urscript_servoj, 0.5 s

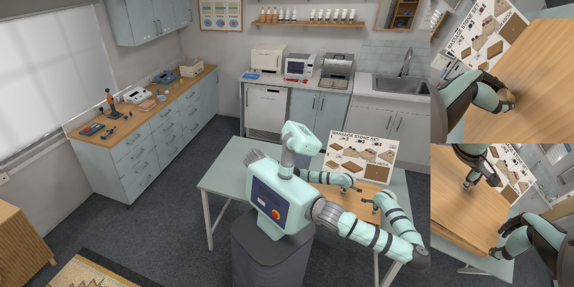R joints 36 78 -35 126 78 -71 58, 455 -255 188, -1 0 -100, 94 34 -1, 34, tips 13 16 105, 18 63 105, 3 63 105. L joints 59 -4 -46 72 49 -133 132, 524 -49 116, 0 1 -100, -87 -49 -1, 23, tips 13 -21 105, 18 -57 107, 4 -55 107. Torso joints 291. Base. Camera -690 -567 1296, 44 69 -57, 82 -57 -6
servoj([0.6337, 1.3549, -0.6139, 2.1914, 1.3595, -1.2334, 1.0121]) # right
rq_move(147) # right
set_thumb([0.013, 0.016, 0.105]) # right
set_index([0.018, 0.063, 0.105]) # right
set_middle([0.003, 0.063, 0.105]) # right
servoj([1.0313, -0.0616, -0.8051, 1.2484, 0.8492, -2.3132, 2.3109]) # left
rq_move(184) # left
set_thumb([0.013, -0.021, 0.105]) # left
set_index([0.018, -0.057, 0.107]) # left
set_middle([0.004, -0.055, 0.107]) # left
set_torso([0.291])
set_base([0.000, 0.000, 0.0000])

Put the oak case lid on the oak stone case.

servoj([0.6324, 1.3566, -0.6126, 2.1929, 1.3602, -1.2317, 1.0115]) # right
set_index([0.018, 0.062, 0.105]) # right
servoj([1.0581, -0.0512, -0.8387, 1.2215, 0.8747, -2.2662, 2.3221]) # left
rq_move(232) # left
set_thumb([0.013, -0.028, 0.104]) # left
set_index([0.019, -0.054, 0.106]) # left
set_middle([0.004, -0.050, 0.106]) # left
set_base([0.000, 0.000, 0.0004])
